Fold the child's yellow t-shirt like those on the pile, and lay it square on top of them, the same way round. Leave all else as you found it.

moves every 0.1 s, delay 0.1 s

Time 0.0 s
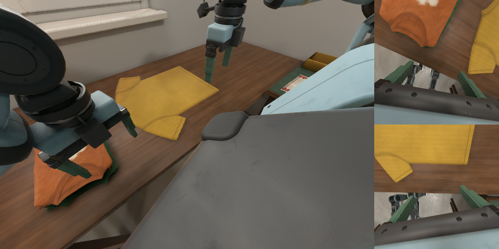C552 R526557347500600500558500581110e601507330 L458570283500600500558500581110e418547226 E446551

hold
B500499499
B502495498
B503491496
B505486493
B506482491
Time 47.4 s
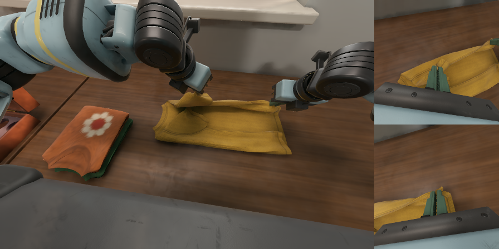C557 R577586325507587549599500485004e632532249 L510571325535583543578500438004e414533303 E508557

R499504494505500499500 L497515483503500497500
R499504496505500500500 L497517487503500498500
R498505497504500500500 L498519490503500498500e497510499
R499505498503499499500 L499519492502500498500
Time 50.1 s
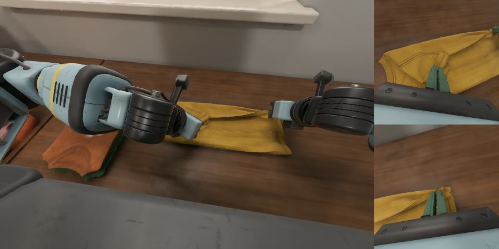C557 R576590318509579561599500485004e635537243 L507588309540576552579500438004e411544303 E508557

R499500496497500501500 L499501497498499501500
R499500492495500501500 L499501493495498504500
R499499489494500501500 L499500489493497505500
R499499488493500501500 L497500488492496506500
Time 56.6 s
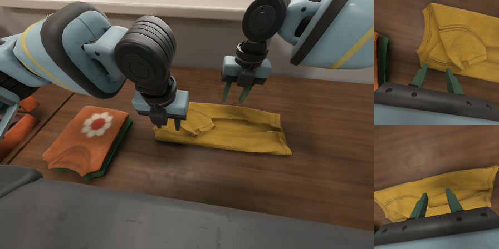C557 R538580324500600496599500485044e598525279 L488582299501600506599500486044e411539303 E508557

R472503514
R470504512499500501500
R469503510e470501509
R469502509e470500507 L500501500
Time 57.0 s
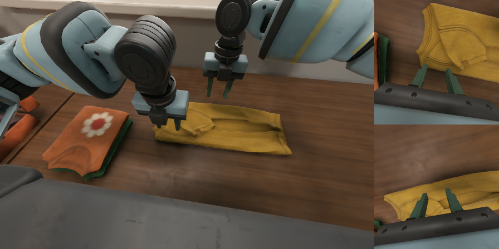C557 R525581330499600494599500485044e585527284 L488582299501600507599500486044e411539303 E508557

R467502506500500500500e467501507 L500502500
R464504503 L500504500
R461506501 L500505500
R462506501 L499506500
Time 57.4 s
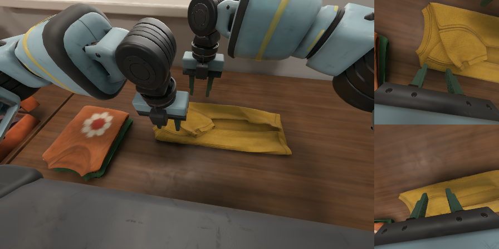C557 R510583333499600493599500485044e570528287 L488583299501600506599500486044e411539303 E508557

R469507500 L499507500
R476508500 L500508501
R484512499 L501512501
R490517497 L500517500
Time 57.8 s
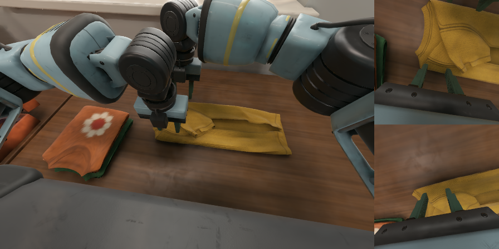C557 R496586333499600493599500485044e557531288 L488586299501600507599500486044e411541303 E508557

R495520496e498507501 L500519499
R497519495e502506500 L499519499
R499511496e502505501 L500512500
Re503503500
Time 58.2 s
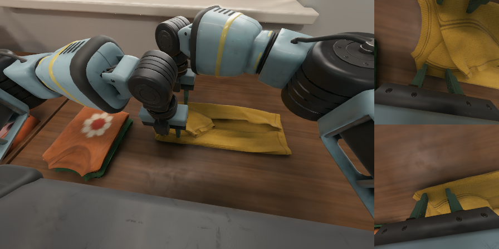C557 R493594331499600493599500485044e555534289 L488594299501600506599500486044e410546302 E508557

L500500500
hold
R500501500
R500502500 L500501500
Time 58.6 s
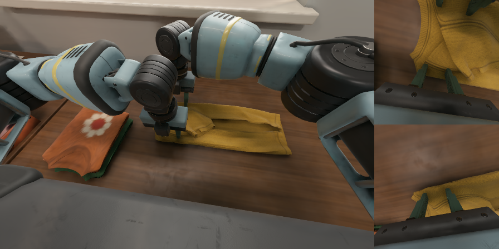C557 R493595331499600493599500485044e555535289 L488595299501600507599500486044e410546302 E508557

R500503500 L500503500
R500504500 L500504500
R500504500 L500503500
R500504500 L500503500
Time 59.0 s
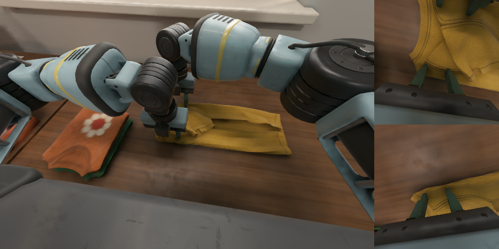C557 R493596331499600493599500485044e555535289 L488596299501600507599500486044e410547302 E508557

R500504500 L500503501
L500503501
hold
R500504500
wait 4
R501504500499500500494 L500504500500500500494
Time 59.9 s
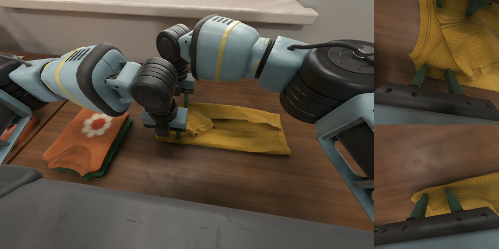C557 R493596331499600494599500485044e555536289 L488596299501600506599500486044e410547303 E508557

R502504499 L502503500
R503504499500500500494 L503503500500500500490
R503504500 L504503500
R504504500499500500494 L503503500500500500496
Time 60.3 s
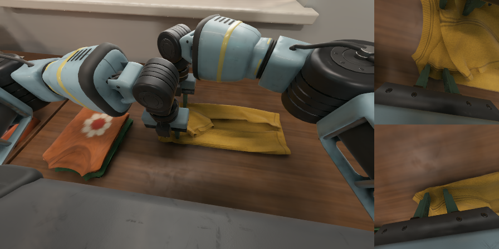C557 R494596331499600494599500485033e556536289 L488596299501600507599500486032e411547303 E508557

R505504500 L503504500
R504504499500500500495 L504503500500500500493
R504504499 L504503500
R504504499499500500494 L503504500500500500495
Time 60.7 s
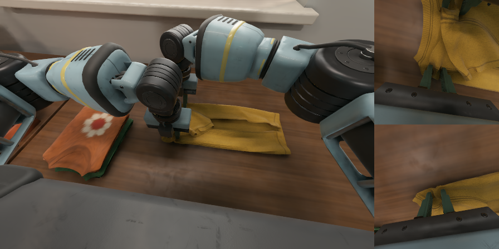C557 R495596331499600494599501485022e558536289 L490596299501600507599500486021e413547303 E508557

R504504500 L504503499
R504504500500500500494 L504503499500500500493
R505504499 L504504499
R504504499499500500496 L503504500500500500496
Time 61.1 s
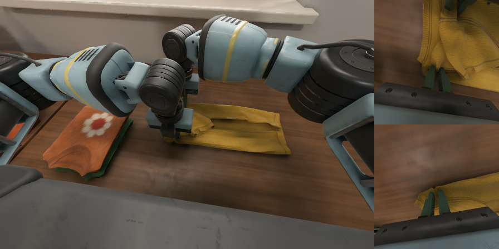C557 R497596331498600494599501485011e560536289 L491596299501600507599500486011e414547304 E508557

L502503500
hold
R501505500500500499500
hold
R502504500
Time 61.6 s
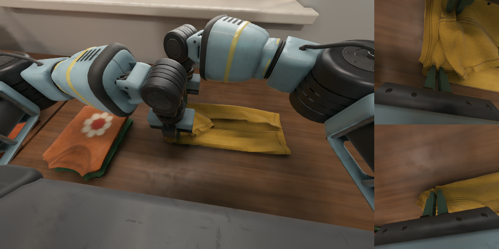C557 R497596330498600493599501486006e560536289 L492596299500600507599501486008e415547304 E508557

hold
R501504500
hold
hold
L500504500
hold
hold
L501503500
R501505500
hold
R501504500
L500504500
hold
hold
L500503500
hold
hold
hold
L500504500
hold
hold
L500503500
hold
hold
hold
L500504500
hold
R501505500
hold
R501504500 L500503500
hold
hold
hold
L500504500
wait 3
L500503500
R501505500
hold
R501504500
L500504500
hold
hold
